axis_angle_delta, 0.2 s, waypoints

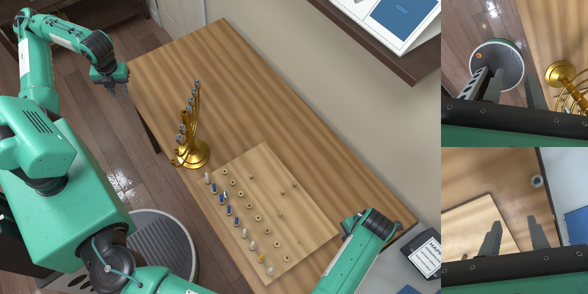R 646 -529 114, -1 1 -100, -26 -96 0, 40. L 326 288 282, 0 0 -100, 83 -56 0, 34. Base. Camera 226 -487 1146, 26 40 -88, 81 -58 -3

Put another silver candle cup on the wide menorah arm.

right position: 1.9 -4.1 -2.2; rotation: -0.16 -0.15 -0.98 2.0; gripper: 4.2
left position: 0.0 0.1 0.0; rotation: 0.95 0.20 0.24 0.3
base: 0.0 0.0 0.0
